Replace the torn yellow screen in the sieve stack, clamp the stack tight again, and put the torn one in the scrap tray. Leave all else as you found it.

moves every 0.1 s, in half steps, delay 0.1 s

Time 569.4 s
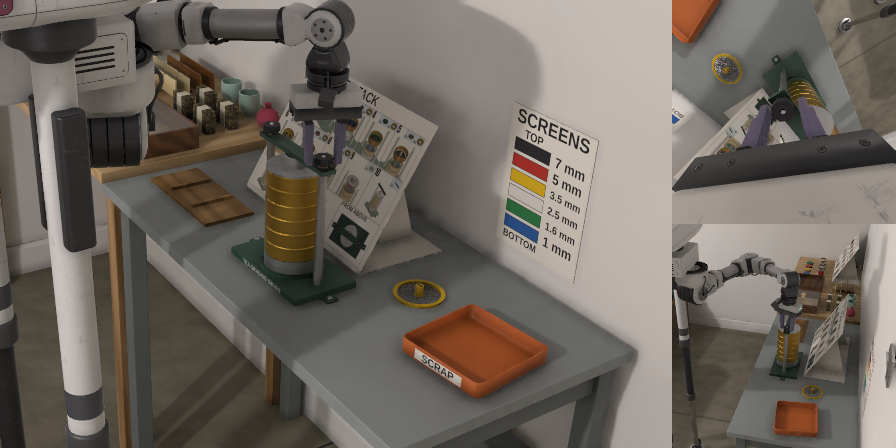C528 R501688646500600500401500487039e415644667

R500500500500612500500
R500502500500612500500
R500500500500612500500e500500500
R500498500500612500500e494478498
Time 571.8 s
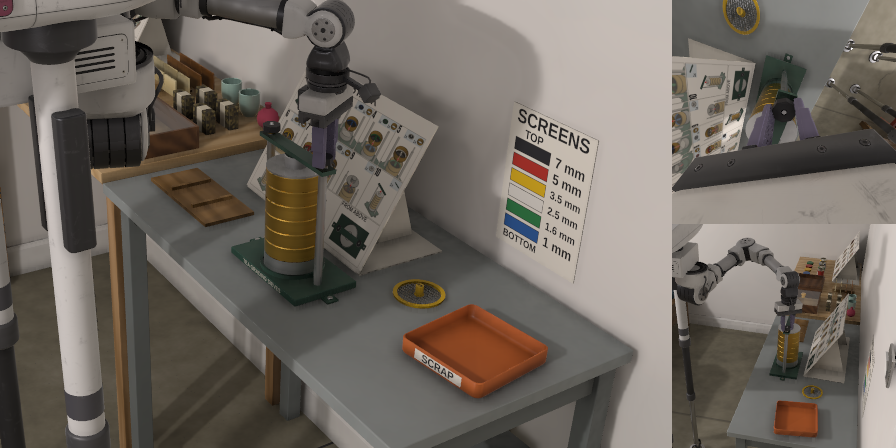C528 R501688646500600500468500405029e414625663

R496502502499388502500e500486496
R496502502499388502500e498498499
R497502501499386502500e498496499
R497502501499386502500e499504502
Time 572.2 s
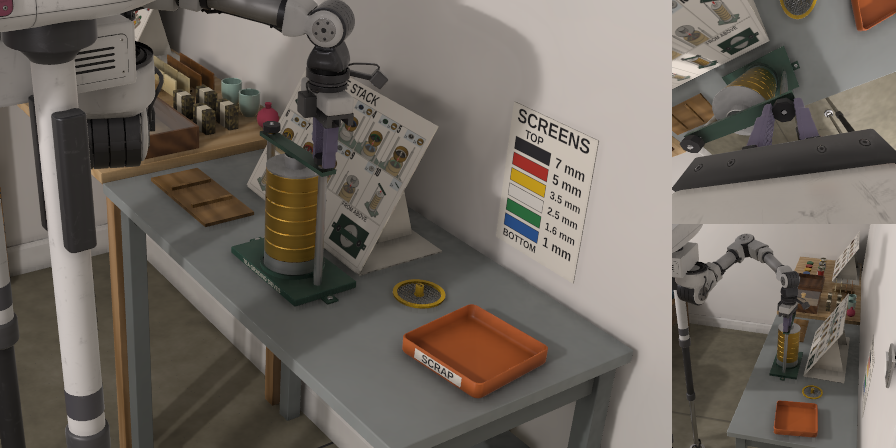C528 R501688646500600500549500413029e414621662

R497502501500388500500e500500500
R497502501500388500500e498498499
R497502501499388502500e499504502
R497502501500388500500
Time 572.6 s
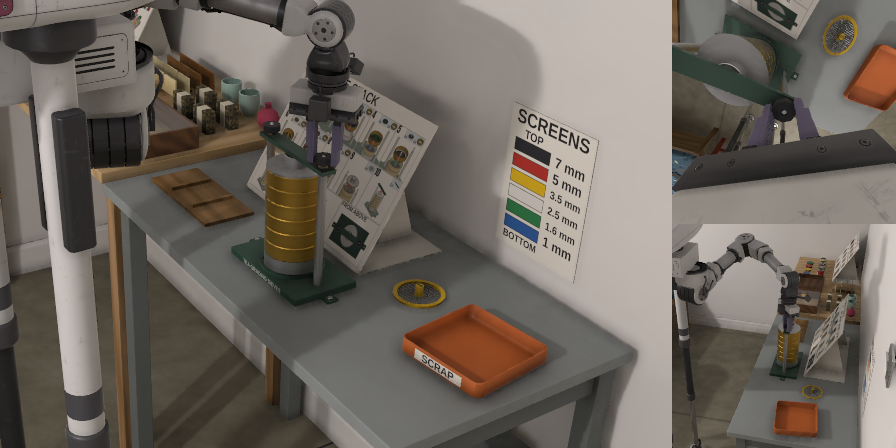C528 R501688646500600500598500479029e414620662

R497502501500388500500e499506502
R497502501500388500500e498510503
R500502500500394500514
R500502500500434500510
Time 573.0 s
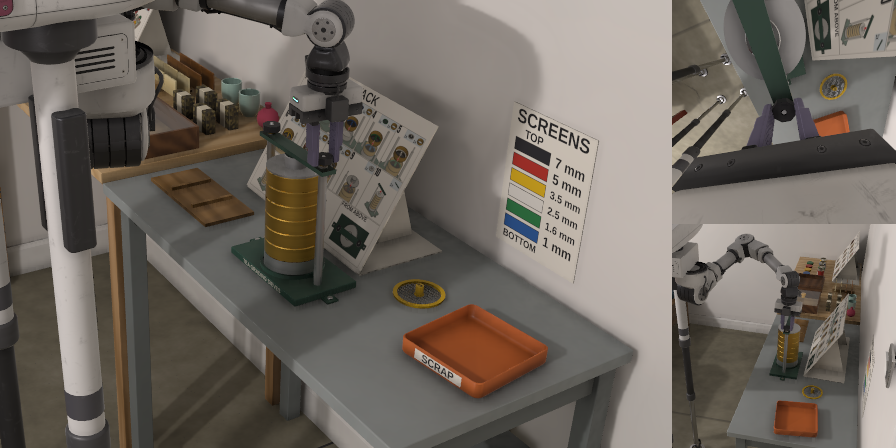C528 R501688646500600500581500559029e414621662

R499502502500476500500
hold
hold
hold
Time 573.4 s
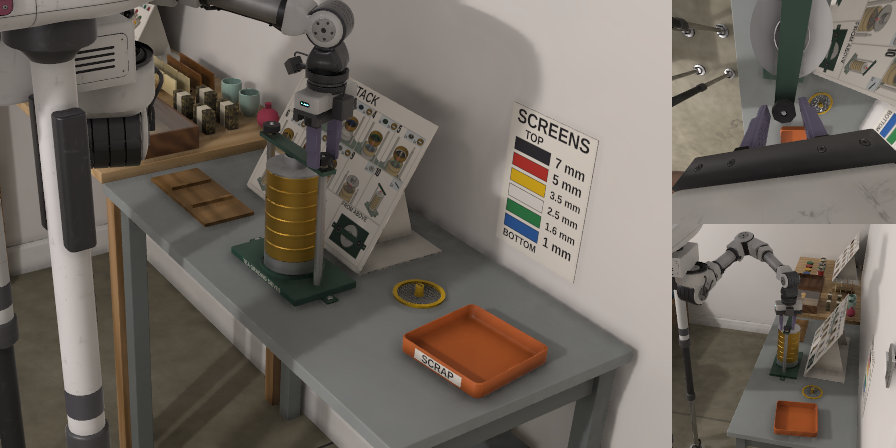C528 R501688646500600500559500581038e414618661

hold
hold
R501500498500548500500
R501500498498596499500
R501500498498612499500
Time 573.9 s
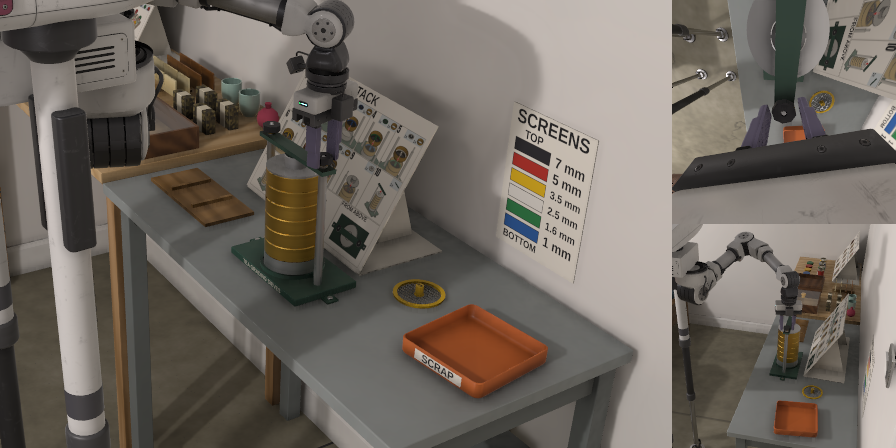C528 R501688646500600500570500571039e414619662

R500500500500612500500e500540512
R500500500500614500500
R500500500500614500500
R500500500501612498500
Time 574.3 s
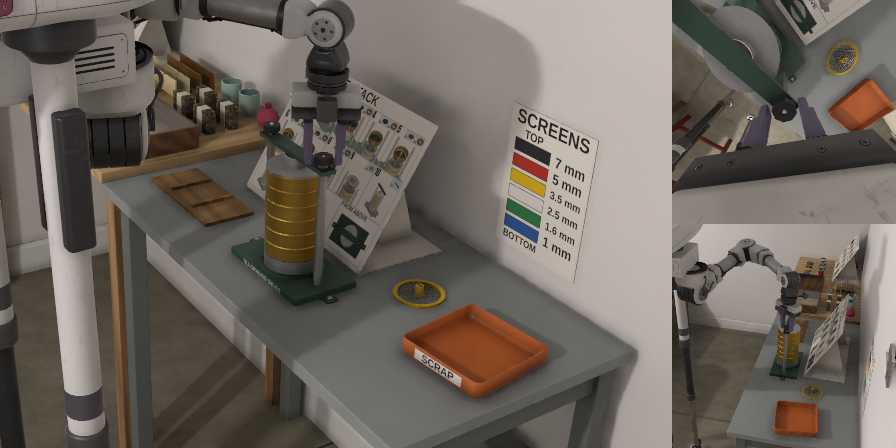C528 R501688646500600499600500494039e414628664

R500500500501612498500
R500500500500614500500
R500500500500614500500
R500500500500612500500e504528505
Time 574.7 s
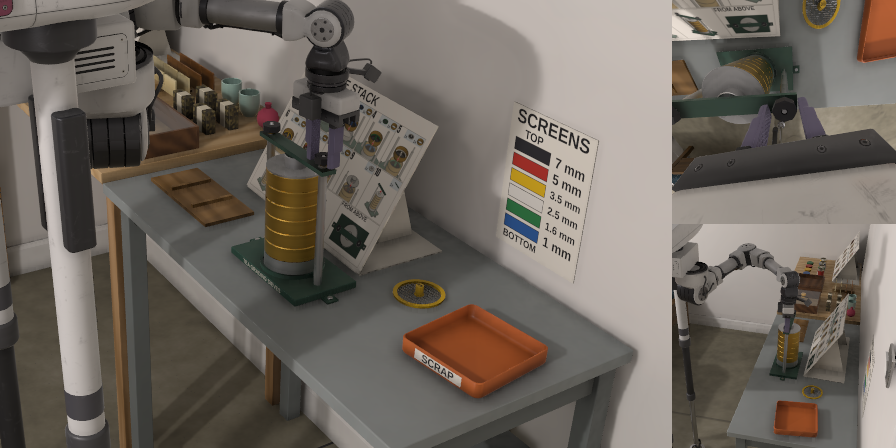C528 R501688646500600500561500420039e414633665

R500500500500612500500
R500500500500614500500
R500500500500614500500
R501500498500614500500
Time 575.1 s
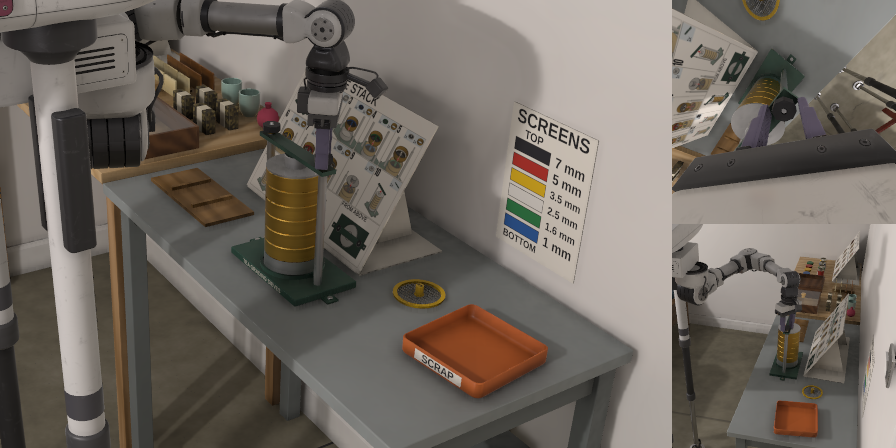C528 R501688646500600500480500402039e415639666

R501500498500612500500
R500500500500612500500e505526503
R500500500500614500500e500502500
R500502500500614500500e497482498
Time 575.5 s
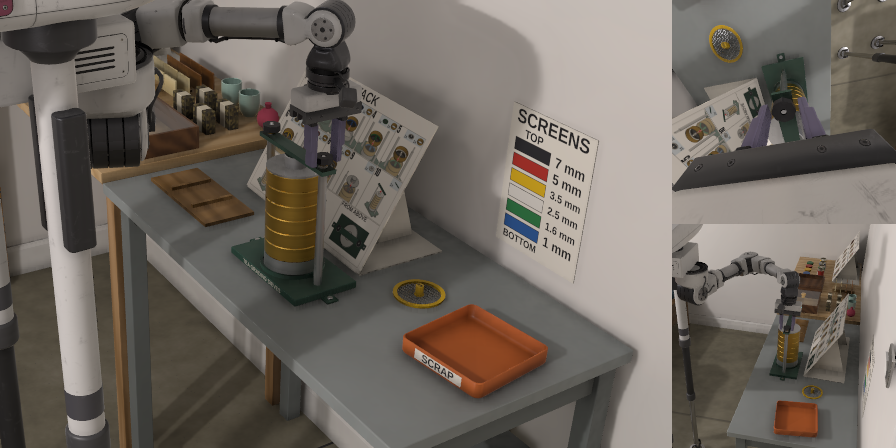C528 R501688646500600500413500451039e416643667

R499500502500612500500
R500498500500612500500
R500500500500606500480
R500500500500566500500
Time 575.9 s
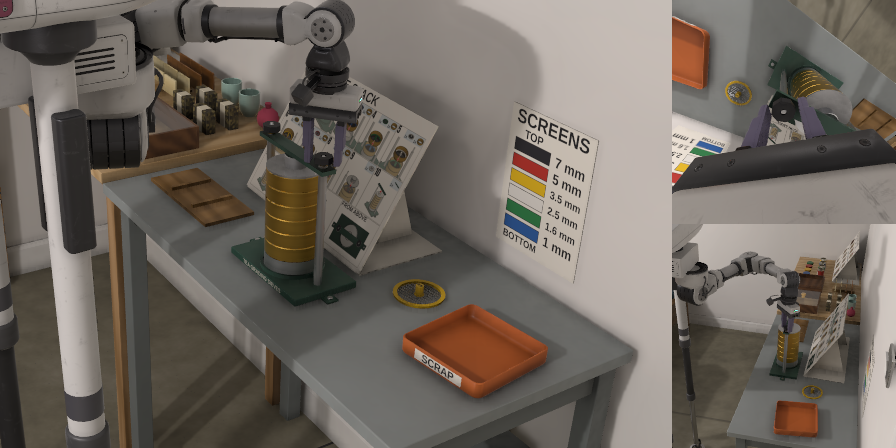C528 R501688646500600500406500534039e415643667

hold
R500500500
R500500500500490500500
R500500500500450500500
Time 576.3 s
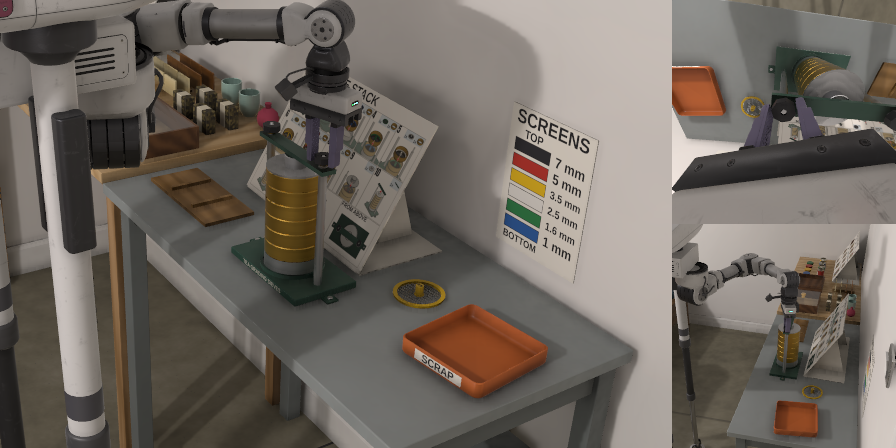C528 R501688646500600500420500559029e416644667

R500500500500408500500
R500500500500390500500
R499500502500388500500
R499502502500388500500
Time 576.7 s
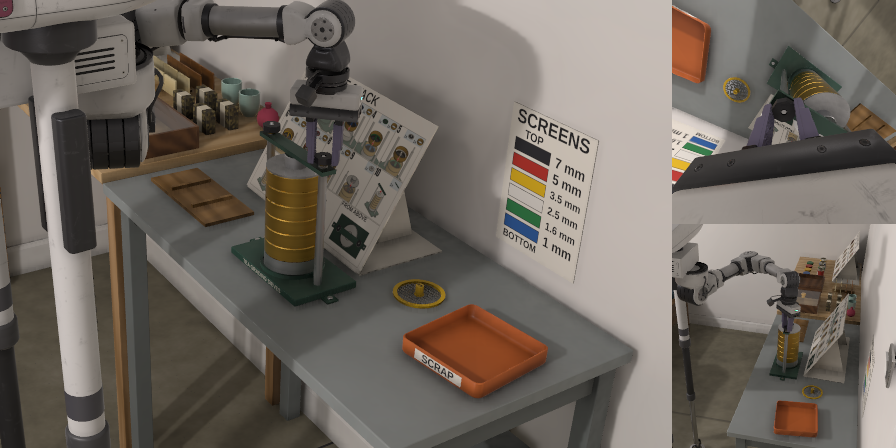C528 R501688646500600500400500506029e415641666

R499502502500386500500
R500502500500386500500
R499502502499388502500
R497502501499388502500e499484497
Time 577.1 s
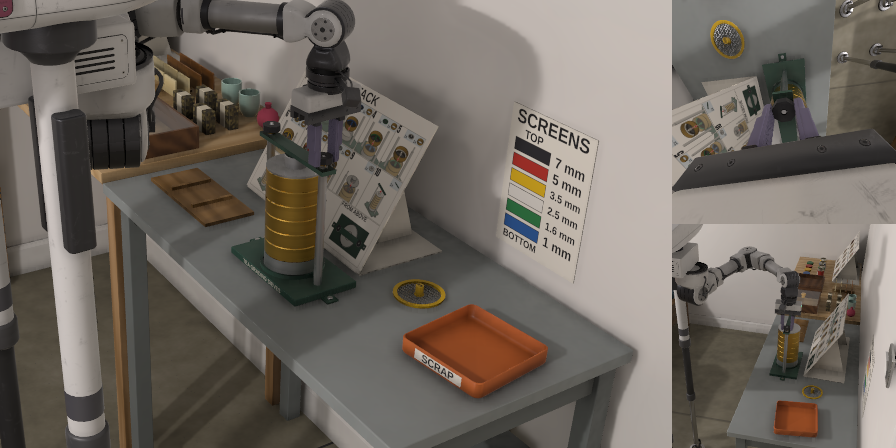C528 R501688646500600500430500429029e414636666

R497502501500386500500
R497502501500386500500
R498502499499388502500
R498502499499388502500
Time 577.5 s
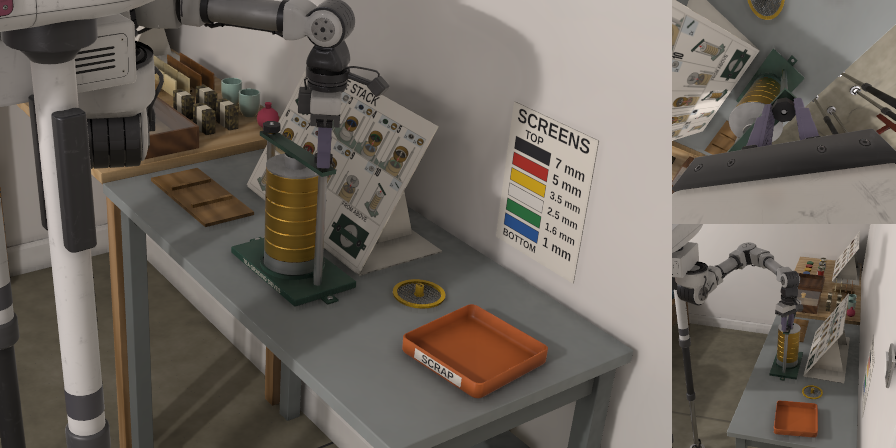C528 R501688646500600500508500400029e414631665

R498502499500388500500
R498502499500388500500
R498502499499386502500
R498502499500386500500
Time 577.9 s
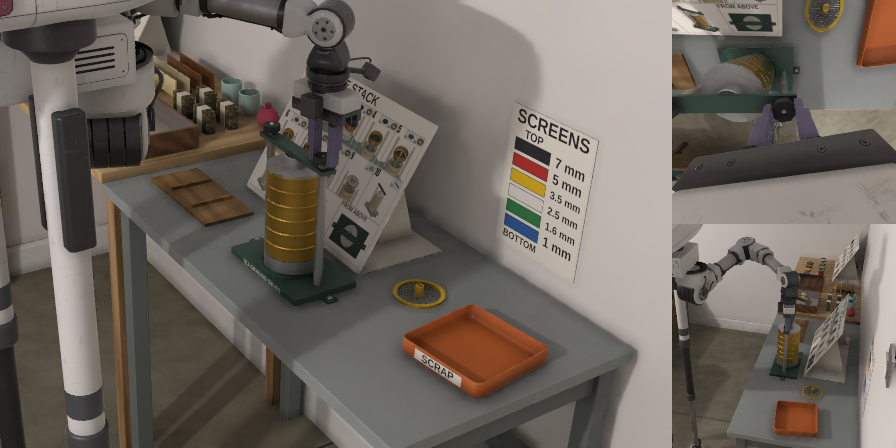C528 R501688646500600500580500440029e414624663

R498502499500388500500e498498499
R498502499500388500500e499508502
R498502499500386500500
R500502500500386500500e502502501
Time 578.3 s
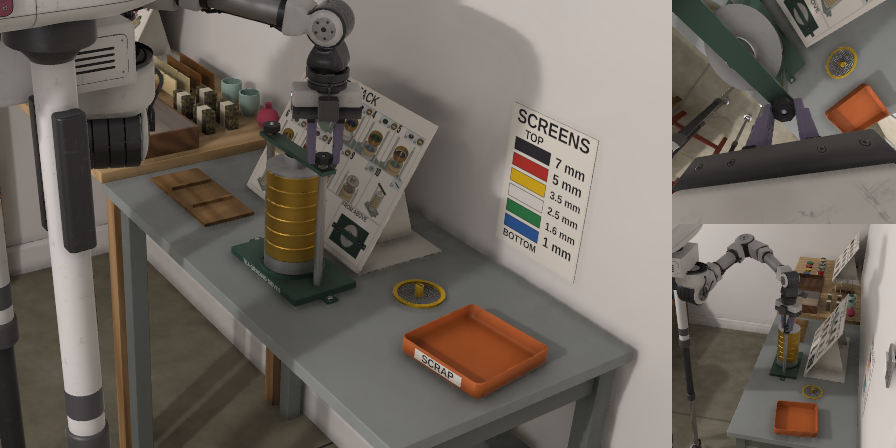C528 R501688646500600500598500521029e414621662

R500502500500396500514
R500502500498436499510
R500502500500476500500
hold
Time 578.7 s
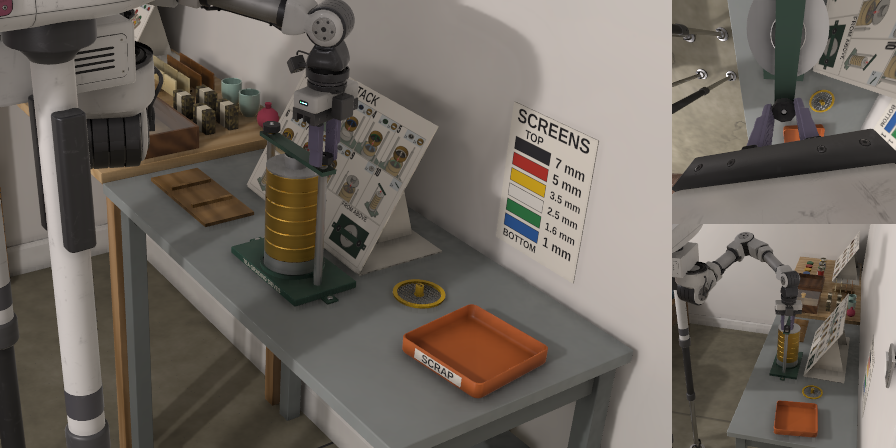C528 R501688646500600500561500579029e414619661

hold
hold
hold
R500500500500500500506
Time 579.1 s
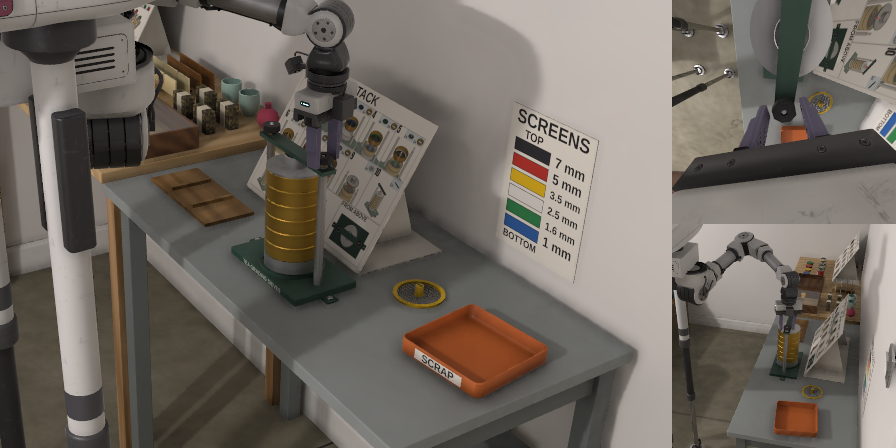C528 R501688646500600500560500580041e414619661

hold
hold
R500500500500548500500e499526509
R500500500500596500500
R500500500498612499500
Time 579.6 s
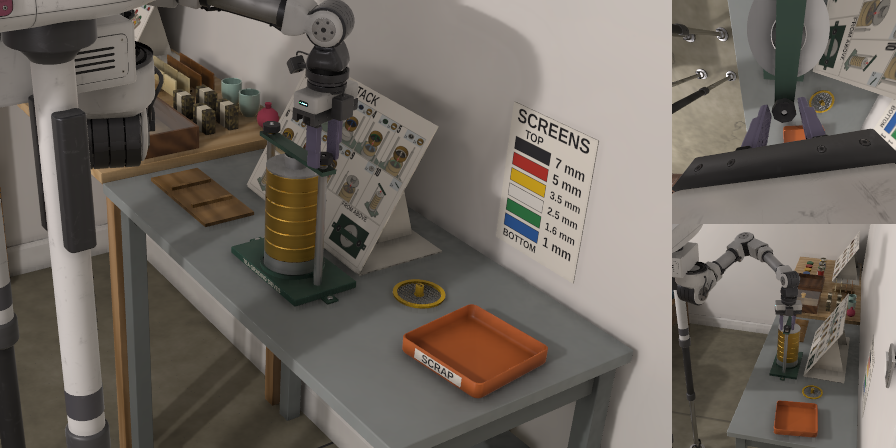C528 R501688646500600500570500571039e414621662

R500500500500612500500
R500500500500614500500
R500500500500614500500
R500498500500612500500
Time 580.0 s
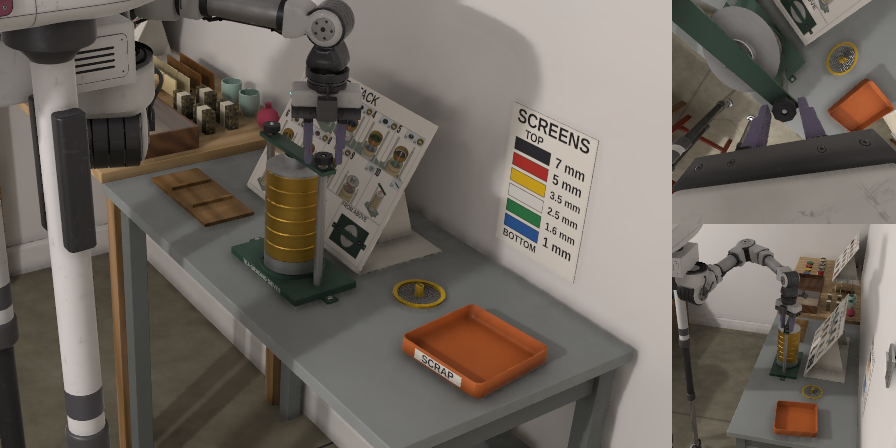C528 R501688646500600500600500494039e414628664

R500498500500612500500e503530507
R500500500500614500500
R500502500500614500500
R500500500500614500500
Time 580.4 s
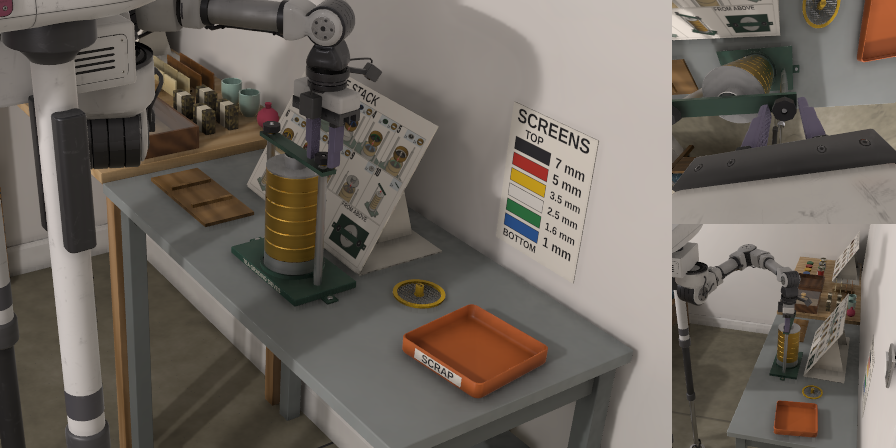C528 R501688646500600500561500421039e414634665

R501500498498612499500
R500500500498612499500
R500500500501614498500e502530504
R500500500501614498500
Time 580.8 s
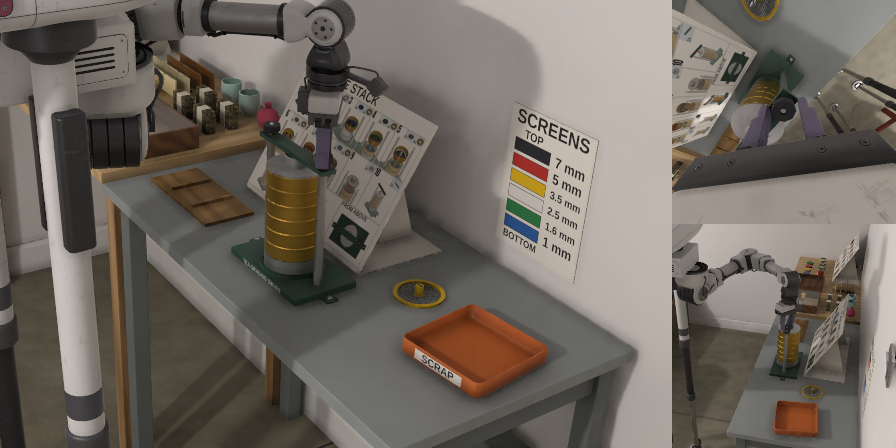C528 R501688646500600499480499402039e415639666

R500502500500612500500
R500500500500612500500e500498500
R500500500500614500500e497480498
R500500500500614500500
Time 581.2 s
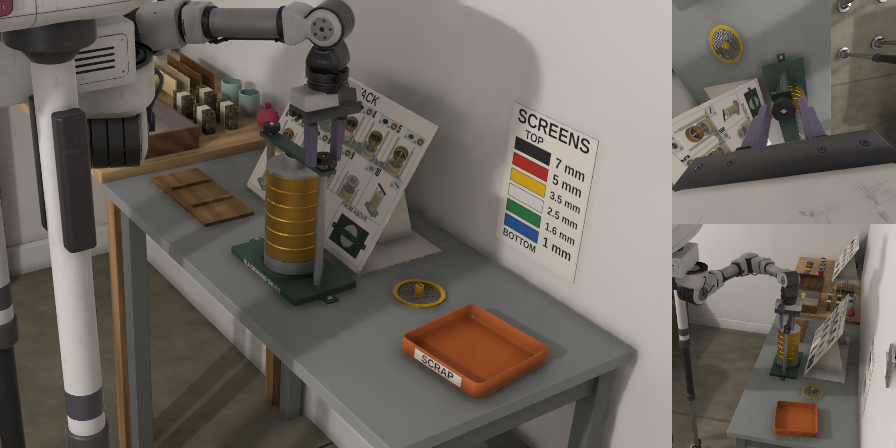C528 R501688646500600500413500451039e415643667

R500500500500612500500
R500500500500612500500
R500500500500606500480e502506501
R500500500500566500500
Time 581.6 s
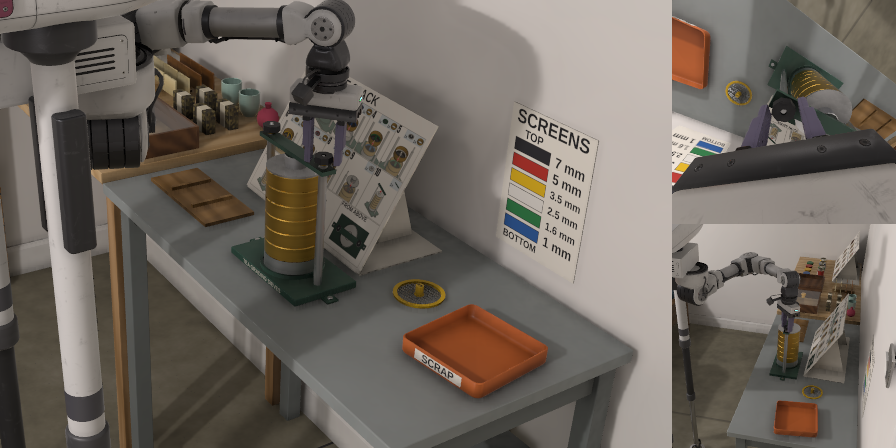C528 R501688646500600500406500534039e415643667

R500500500500524500500e498490499
hold
hold
hold
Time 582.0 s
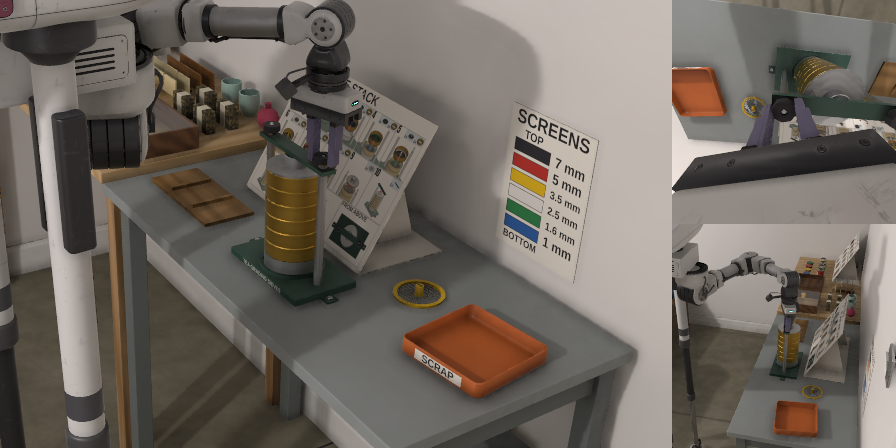C528 R501688646500600500420500560029e415642667

R500500500500492500500
R500500500500452500500
R500500500500410500500
R500500500500392500500
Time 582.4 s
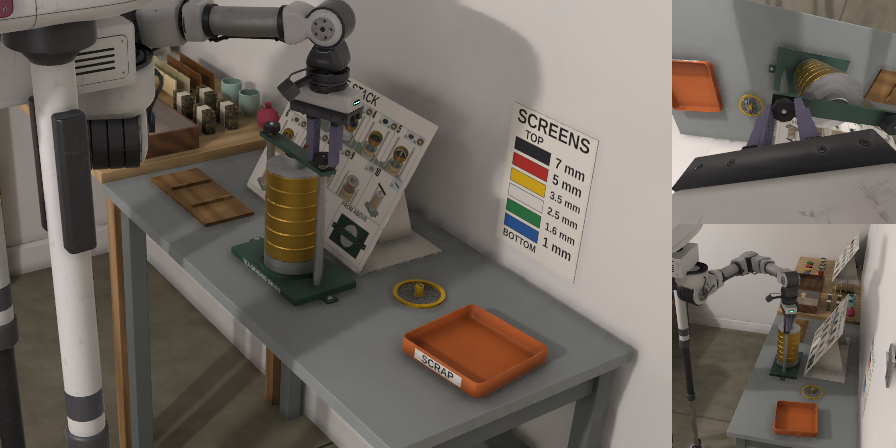C528 R501688646500600500412500547029e415641666

R499500502500388500500
R499500502500388500500
R499500502500388500500
R499500502499386502500
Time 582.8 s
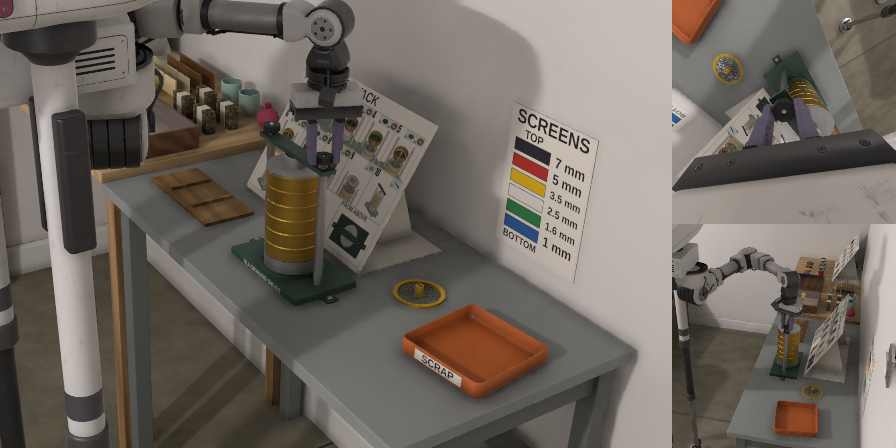C528 R501688646500600500406500467029e414636666

R499500502499386502500
R497500501499388502500e498480496
R497500501499388502500
R497500501499388502500
